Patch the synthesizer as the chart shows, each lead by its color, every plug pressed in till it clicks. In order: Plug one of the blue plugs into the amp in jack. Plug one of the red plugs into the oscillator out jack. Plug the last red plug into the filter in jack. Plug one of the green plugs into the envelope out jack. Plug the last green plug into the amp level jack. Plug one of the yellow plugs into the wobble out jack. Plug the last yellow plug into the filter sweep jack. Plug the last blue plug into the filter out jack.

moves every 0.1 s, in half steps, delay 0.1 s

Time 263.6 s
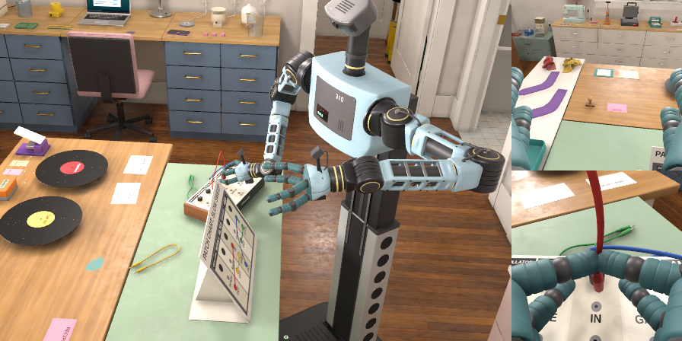C532 R478808729416536540543503590000t519496609i519507610m481527631r481473631e536727754 L515679523401514496496499600112t519566631i519434631m481434631r481566631e644679544

R500520500488500484500
R500516500491500488500
R500510500493500492500
hold
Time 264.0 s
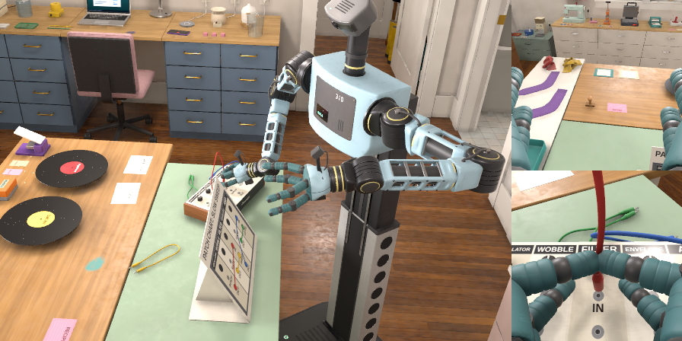C532 R478812728419545537544504590000t519496609i519507610m481527631r481473631e535726755 L515679523401514496496499600112t519566631i519434631m481434631r481566631e644679544

hold
hold
hold
R502504501
R502508501
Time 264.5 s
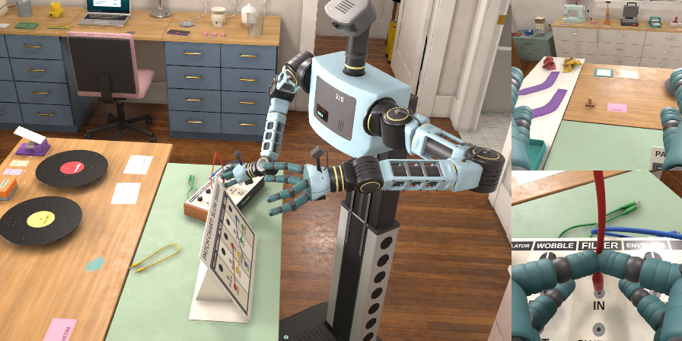C532 R478812728420547537544505590000t519496609i519507610m481527631r481473631e535726755 L515679523401514496496499600112t519566631i519434631m481434631r481566631e644679544

R502512501
R502512501
R502510501
R502510501
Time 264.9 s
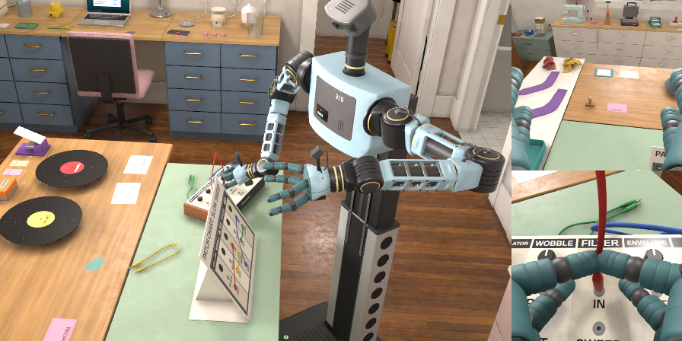C532 R478814728420547537544505590000t519496609i519507610m481527631r481473631e536727754 L515679523401514496496499600112t519566631i519434631m481434631r481566631e644679544

R502508501
R502508501
hold
hold
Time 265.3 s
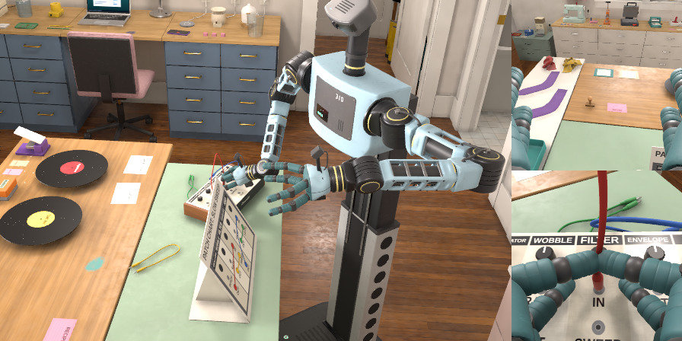C532 R478815728420547537544505590000t519496609i519507610m481527631r481473631e536728754 L515679523401514496496499600112t519566631i519434631m481434631r481566631e644679544

hold
R498502503503500504500
R497504505504500509500
R497502505504500509500
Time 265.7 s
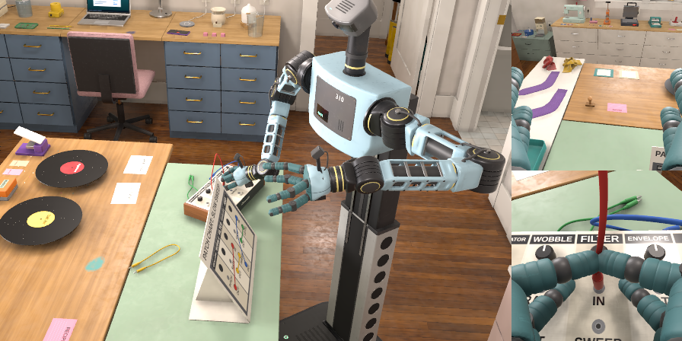C532 R478815728419545537544505590000t519496609i519507610m481527631r481473631e536729753 L515679523401514496496499600112t519566631i519434631m481434631r481566631e644679544

R497502505
hold
hold
hold
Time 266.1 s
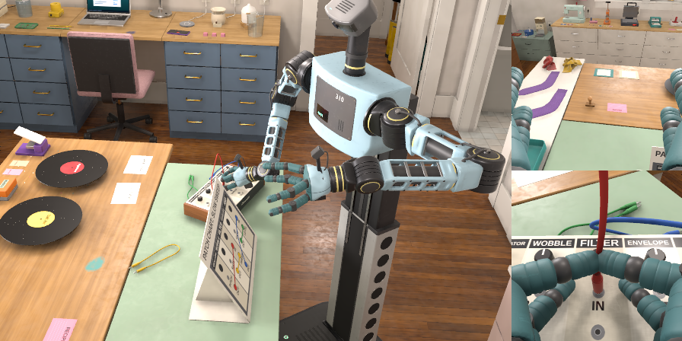C532 R477815728418543538544505590000t519496609i519507610m481527631r481473631e537730752 L515679523401514496496499600112t519566631i519434631m481434631r481566631e644679544

Rm500492500r500508500
Rm500490499r500510499
Rm500488497r500512497
Rm500488496r500512496
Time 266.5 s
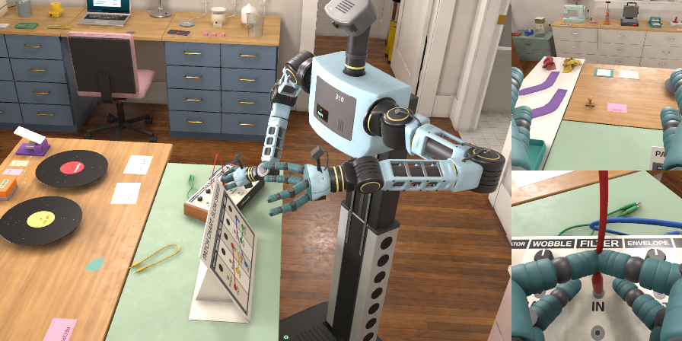C532 R477815728418543538544505590000t519496609i519507610m481518630r481482630e537730752 L515679523401514496496499600112t519566631i519434631m481434631r481566631e644679544

Rm500489497r500511497
Rm500491497r500509497
Rm500491498r500508498
Rm500491497r500509497
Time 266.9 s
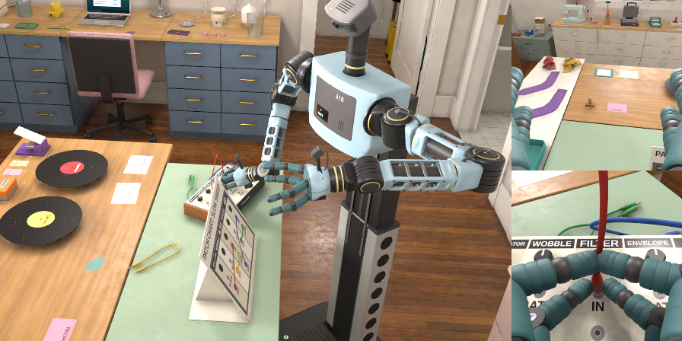C532 R477815729418543538544505590000t519496609i519507610m481511628r481490628e537730752 L515679523401514496496499600112t519566631i519434631m481434631r481566631e644679544

hold
hold
R502504501
R502508501m500491496
R502510501
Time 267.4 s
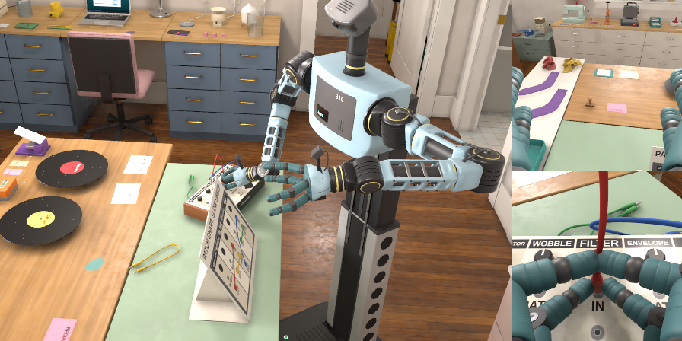C532 R477816728418542538544505590000t519496609i519507610m481511629r481490628e537730752 L515679523401514496496499600112t519566631i519434631m481434631r481566631e644679544

R501512503
R499510502
R499512502
R501512503
